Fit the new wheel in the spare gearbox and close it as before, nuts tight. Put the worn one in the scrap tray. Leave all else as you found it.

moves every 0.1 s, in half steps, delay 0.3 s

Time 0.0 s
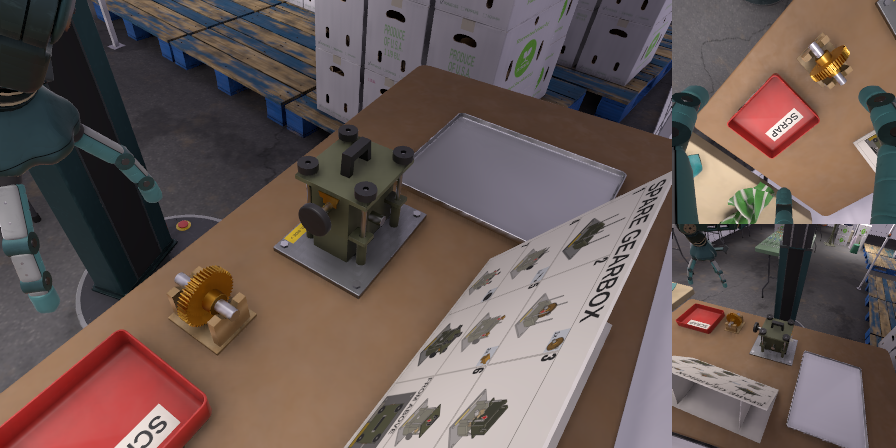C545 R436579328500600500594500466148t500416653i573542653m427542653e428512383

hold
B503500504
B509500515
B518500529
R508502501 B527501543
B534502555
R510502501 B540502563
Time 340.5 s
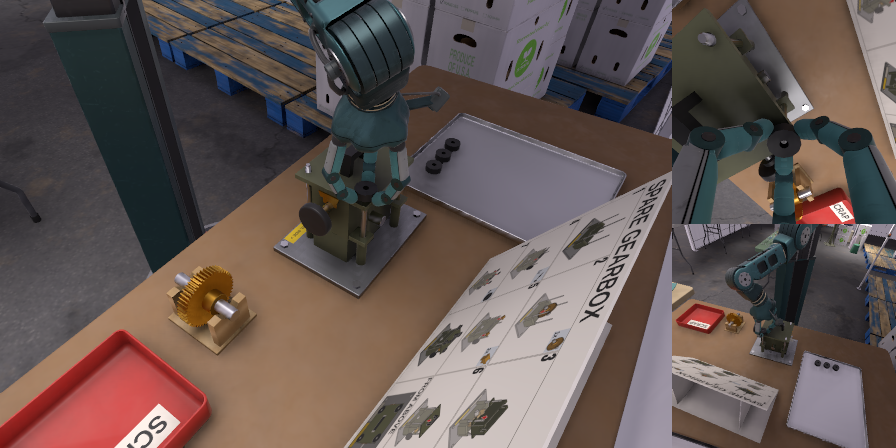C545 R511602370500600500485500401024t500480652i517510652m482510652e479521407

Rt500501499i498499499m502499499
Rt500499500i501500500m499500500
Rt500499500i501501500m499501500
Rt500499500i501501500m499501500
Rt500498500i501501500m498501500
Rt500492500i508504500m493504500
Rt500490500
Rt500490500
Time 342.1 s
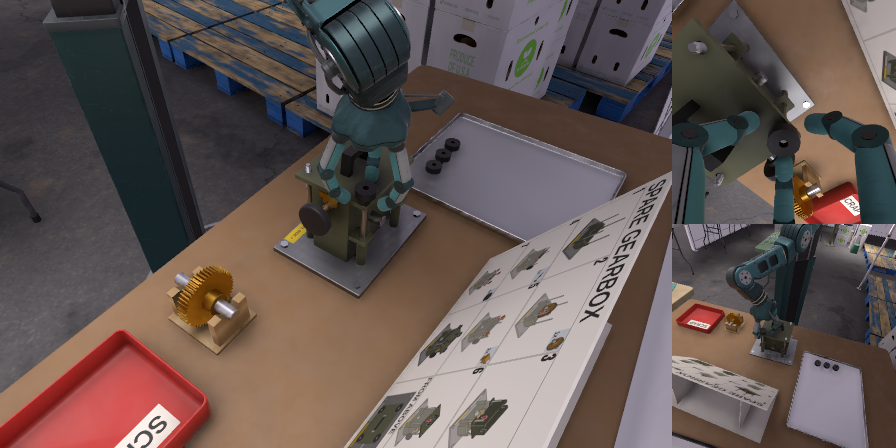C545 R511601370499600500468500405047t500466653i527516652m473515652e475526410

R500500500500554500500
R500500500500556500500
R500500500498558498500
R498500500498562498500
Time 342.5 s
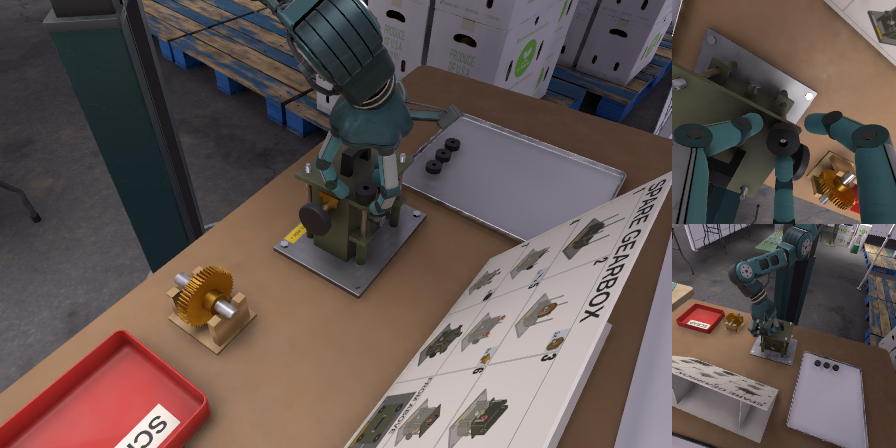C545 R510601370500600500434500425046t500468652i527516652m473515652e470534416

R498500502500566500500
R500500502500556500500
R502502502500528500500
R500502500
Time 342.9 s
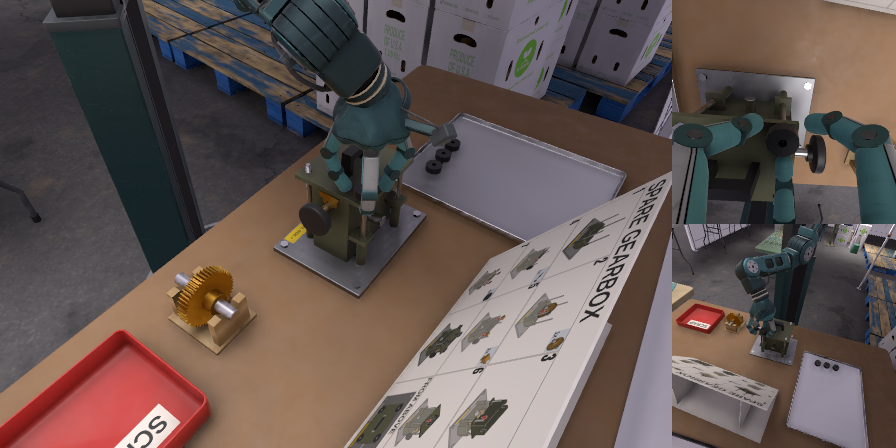C545 R510601370500600500407500462046t500468652i527516652m473515652e466541424

hold
hold
Rt500505500i496498500m504498500
Rt500510500i491495500m509495500
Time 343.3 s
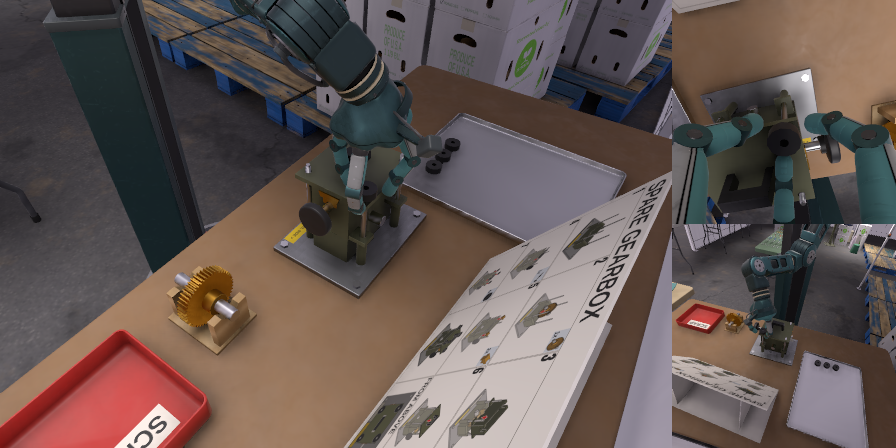C545 R510602370500600500402500480046t500468652i527516652m473515652e465542426

Rt500512500i490494500m510494500
Rt500503499i496497499m504498499
Rt500511495i486492493m514492493
Rt500520489i476486484m525486484
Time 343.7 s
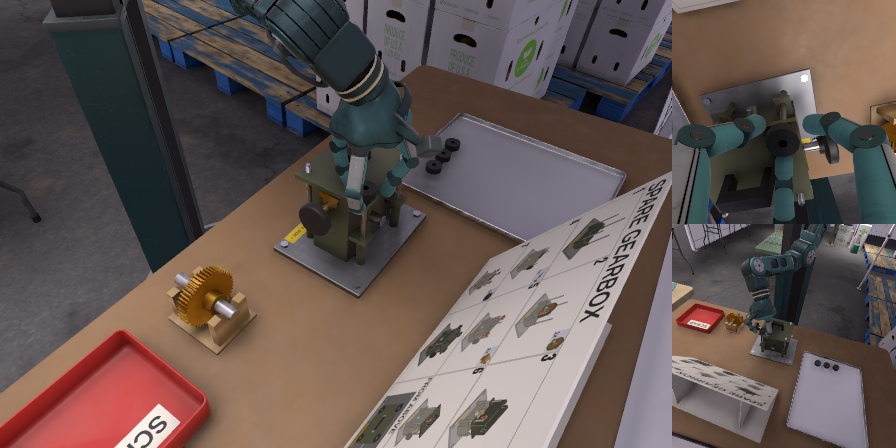C545 R510602370500600500402500480034t500475652i522513653m478513653e465542426

Rt500524487i472484481m529483480
Rt500517492i480489489m521488488
R500498500500488500500
R500498500500460500500
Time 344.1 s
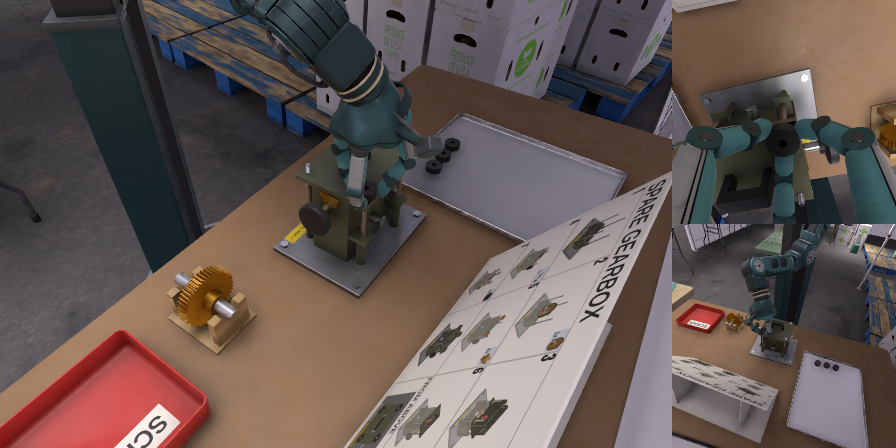C545 R510602370500600500402500480024t500479651i517510651m482510651e465542426

R500498500500442500500
R500498500500438500500
R500498500500440500500
R500498500500444500500
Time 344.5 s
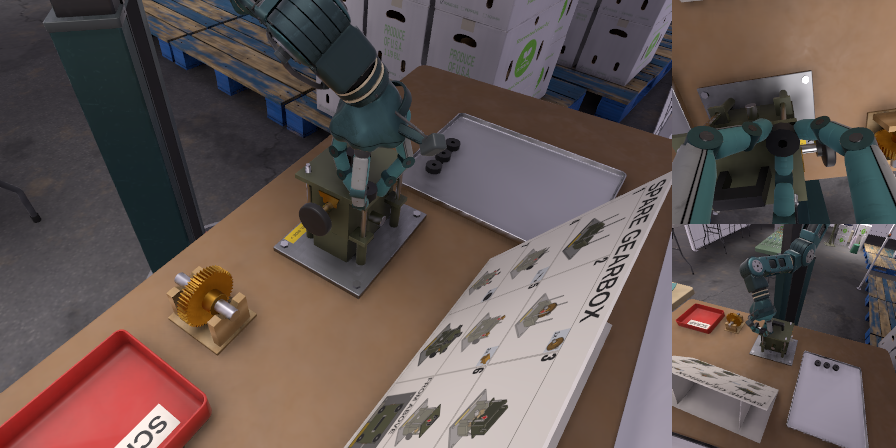C545 R510602370500600500408500461024t500479651i517510651m482510651e467539422

R500498500500446500500
R500498500500448500500
R500498502500450500500
R498498502500452500500
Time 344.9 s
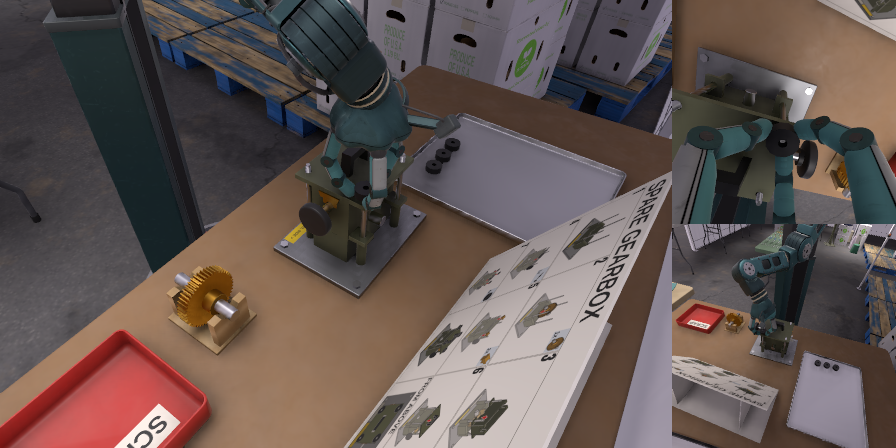C545 R510602370500600500434500425024t500479651i517510651m482510651e471532415

R498498500502456502500
R500498502500458502500i481488489m520487488
R500498502500466500500i481488489m519487488
R498498502500484500500i481488489m520487488
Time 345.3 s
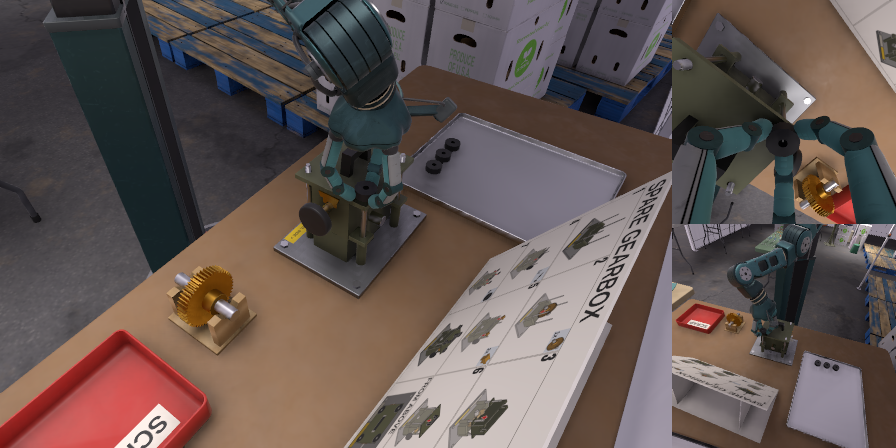C545 R510602370501600500466500406024t500479651i517510651m483510651e476525409

Rt500520490i478486486m523485485
R500498502t500519491i480487487m521486487
Rt500521489i477485485m524484484
R498498502500500500500t500523488i474484482m527483481
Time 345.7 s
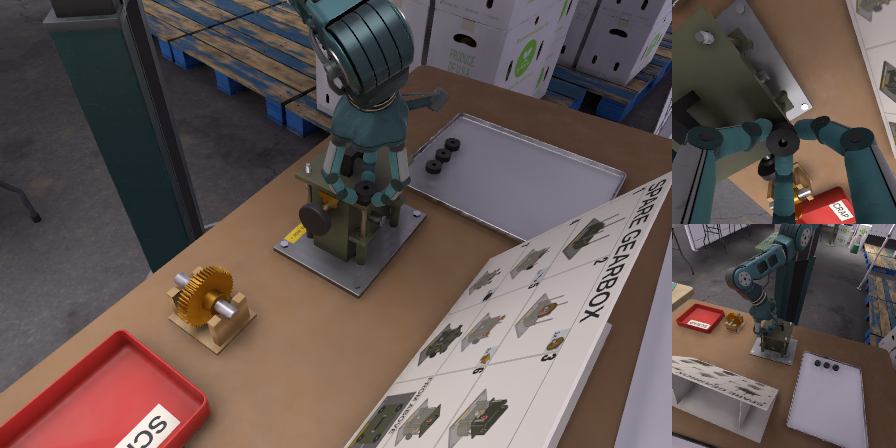C545 R511602370500600500485500401024t500479651i517510651m483510651e478522407

Rt500524487i473483481m528482480
Ri473483481m528482480
Rt500514494i484490491m516489491
Rt500501500i498499500m502499500
Rt500499500i501500500m499500500
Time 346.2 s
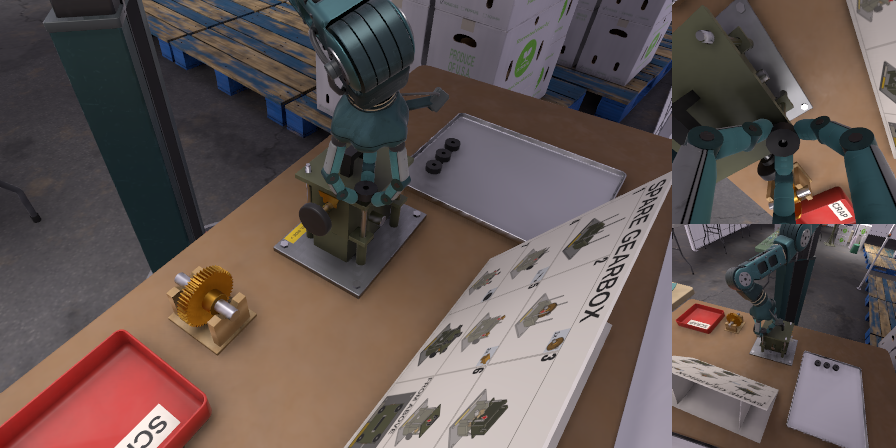C545 R511602370500600500485500401024t500479651i517510651m483510651e478522407

Rt500499500i501501500m499501500
Rt500498499i501501499m499501499
Rt500498499i501501499m498501499
Rt500493500i506504500m493504500
Rt500494501i508504500
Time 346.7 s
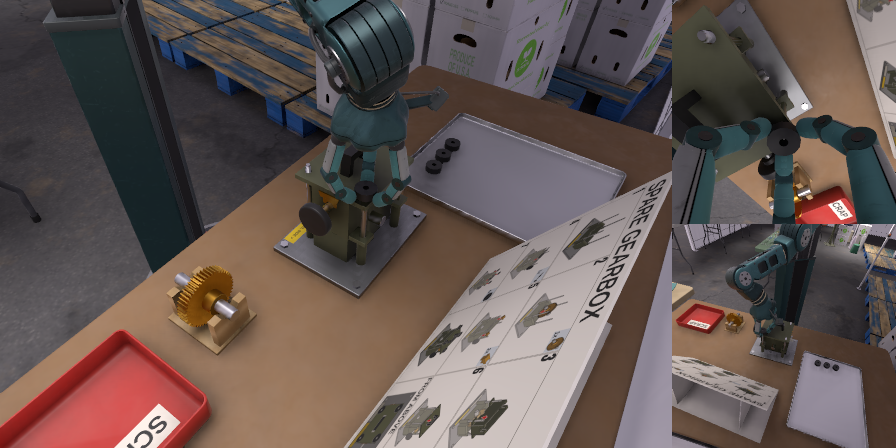C545 R510601370500600500485500401029t500477652i520512652m481511652e478522407

Rt500495501i507504501
Ri503502501
R500500498500506500500m499501501
R500500498500518500500t500499500
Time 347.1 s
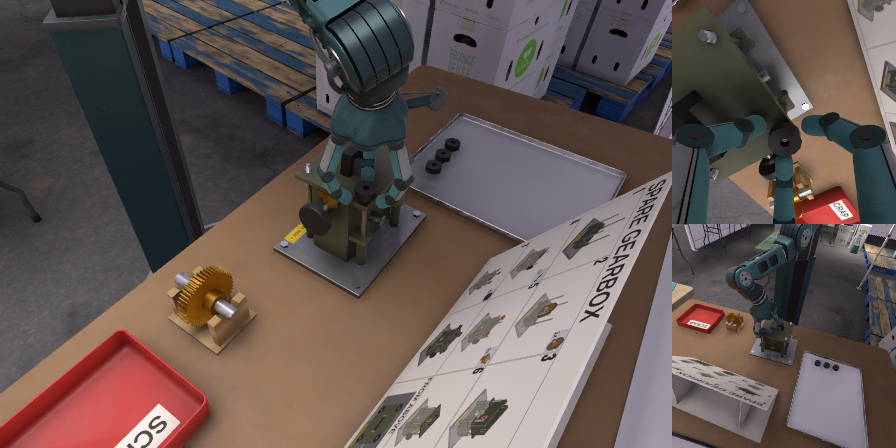C545 R510602370500600500485500401043t500470652i527515652m474515652e478522408

R500500498500532500500
R500500500500542500500
R500498502500546500500
R500500502500548500500
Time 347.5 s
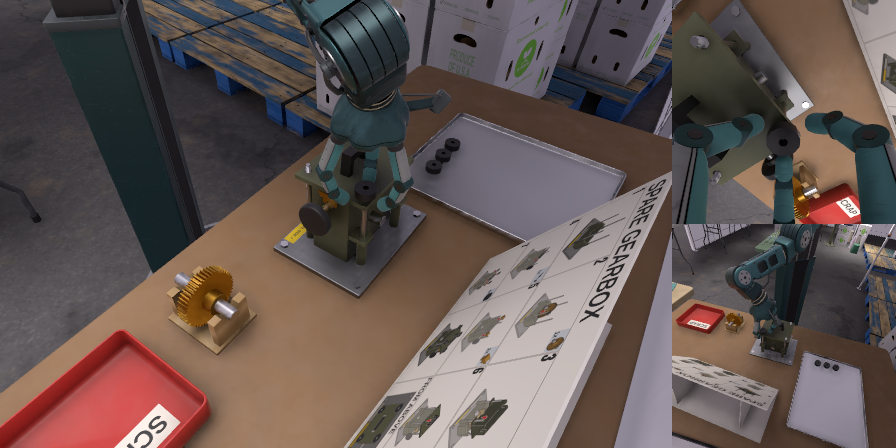C545 R510602370500600500472500404046t500469652i528516653m473516653e476524409

R500500500500552500500
R500502500500554498500
R500502500500556498500
R500500502500558500500
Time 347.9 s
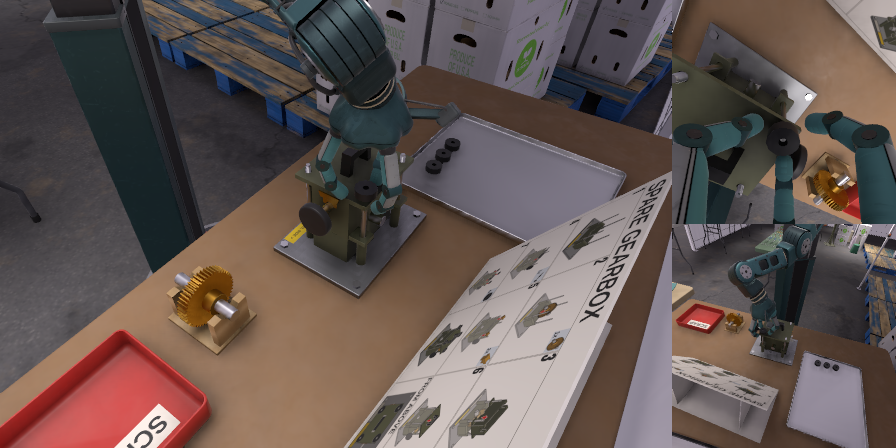C545 R510601370499600500439500421046t500469652i528516653m473516653e471532414

R500500502500562500500
R500500500498568500500
R500500500498556500500
R500500502500528500500
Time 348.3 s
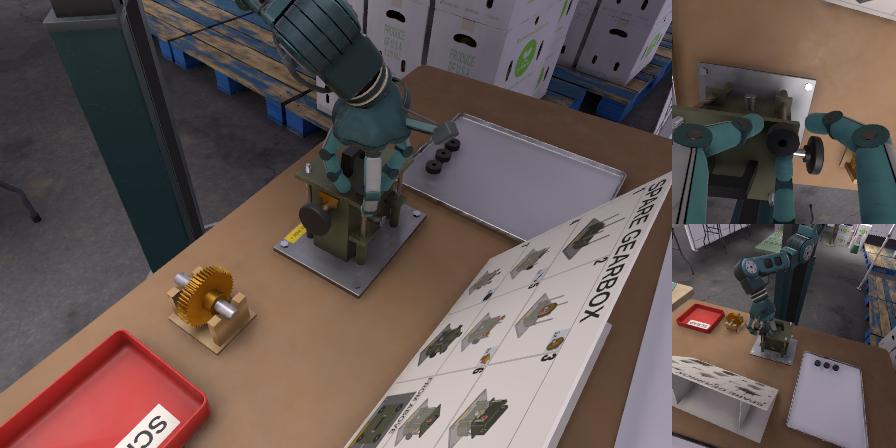C545 R511601370500600501410500456046t500469652i528516653m473516653e467539421

hold
hold
Rt500501501i498499500m502499500
Rt500507501i493496500m507496500
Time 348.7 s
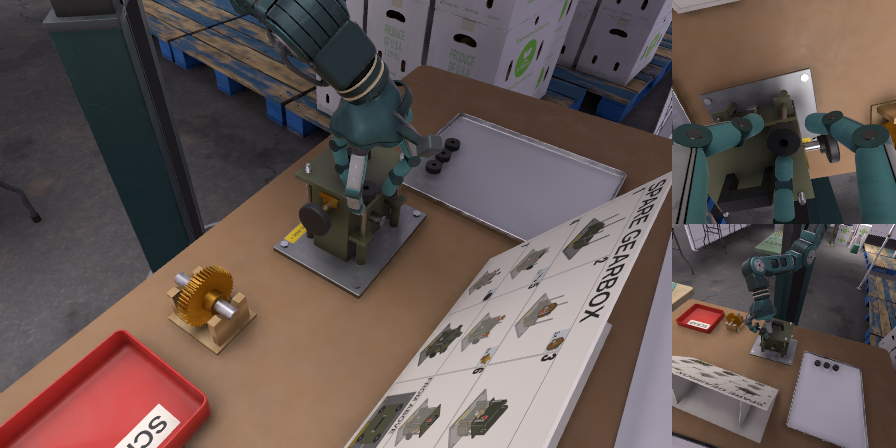C545 R510601370500600500402500481046t500469652i528516653m473516653e465542426

Rt500511500i489494500m511494500
Rt500503499i497498499m504498499
Rt500511496i486492494m514492494
Rt500520491i477487486m523486486
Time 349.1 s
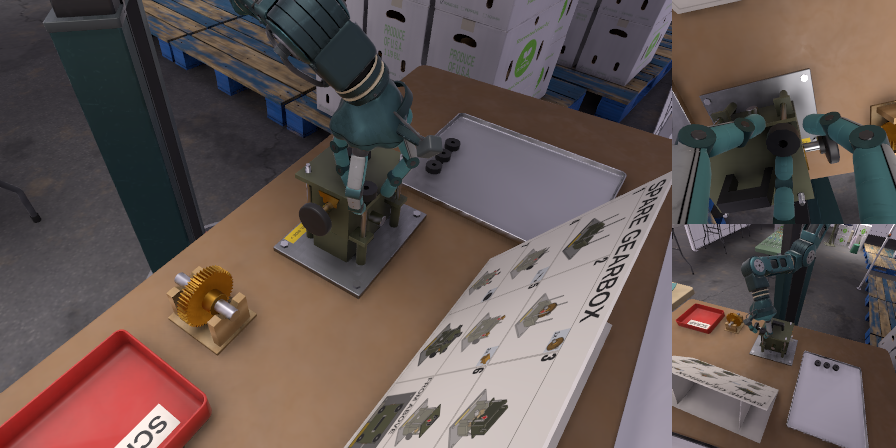C545 R510601370500600500402500481034t500475653i522513653m478512653e465542426

R500498500500496500500t500523489i473484483m527484482
R500498500500474500500t500518492i479488488m522487487
R498498498500448500500t500517492
R498498500500438500500
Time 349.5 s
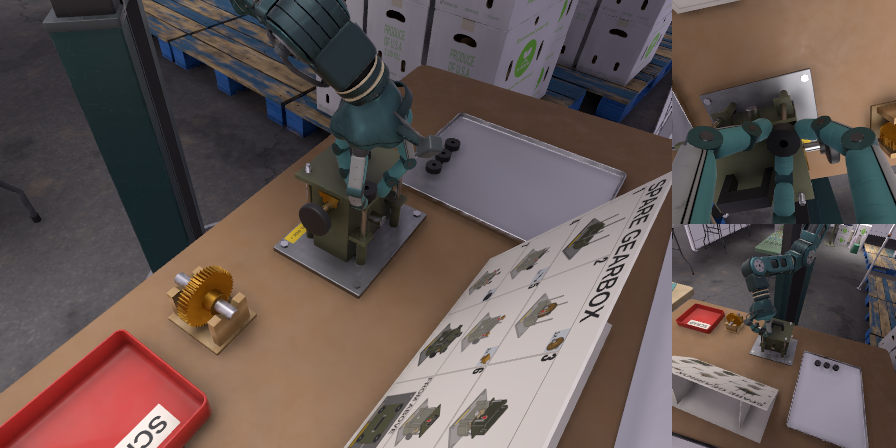C545 R511602370500600500402500479024t500479652i517510651m482510651e465542426

R498498500500440500500t500518491i478488487m524486485
R498498500500442500500t500521489i475486484m527485482
R498498500500444500500t500518491i478488487m524486485
R498498500500446500500t500521490i475486485m527485483
